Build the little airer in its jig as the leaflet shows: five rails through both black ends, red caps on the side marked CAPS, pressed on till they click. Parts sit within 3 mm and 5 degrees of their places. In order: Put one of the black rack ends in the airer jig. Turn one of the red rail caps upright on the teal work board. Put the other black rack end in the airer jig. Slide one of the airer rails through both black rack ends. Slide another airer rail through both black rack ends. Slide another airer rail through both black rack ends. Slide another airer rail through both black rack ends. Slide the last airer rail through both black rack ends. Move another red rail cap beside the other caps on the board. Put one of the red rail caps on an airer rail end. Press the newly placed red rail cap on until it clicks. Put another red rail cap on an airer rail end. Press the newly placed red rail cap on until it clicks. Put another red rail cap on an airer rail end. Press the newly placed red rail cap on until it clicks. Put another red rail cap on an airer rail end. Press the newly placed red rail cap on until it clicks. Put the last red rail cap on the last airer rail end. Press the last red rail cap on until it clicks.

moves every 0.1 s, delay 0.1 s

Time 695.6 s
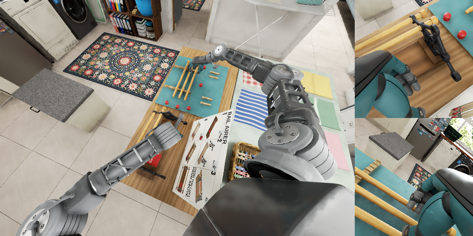C565 R532660414484599506408483534028t515525624i524568626m506569625r490540566e601592329 L502649294557582502574450455028t515475624i524432626m507431626r490460566e425597221

hold
hold
R502511499
R503523498500499500500
R500527498
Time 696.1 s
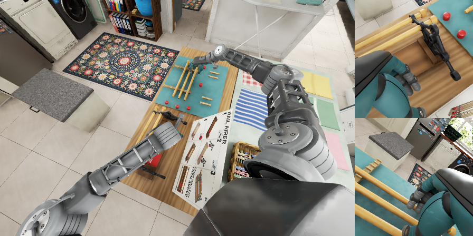C565 R532661414484599506408483534028t515525624i524568626m506569625r490540566e601592329 L502649294557582502574450455028t515475624i524432626m507431626r490460566e425597221

R499525500
R498521501
R498517501500500500500
R498510500
hold
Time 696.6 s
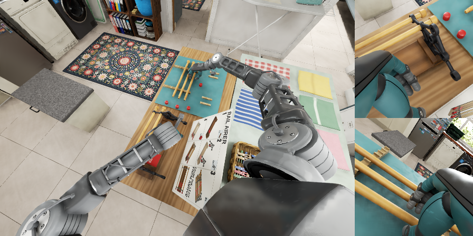C565 R532674414484598506407483533028t515525624i524568626m506569625r490540566e595600329 L502649294557582502574450455028t515475624i524432626m507431626r490460566e425597221

hold
hold
R500500500t500506500i500494499m500495500 L505502510
Rt500511500m500488500 L510506521
Rt500510500i500494500 L512514524
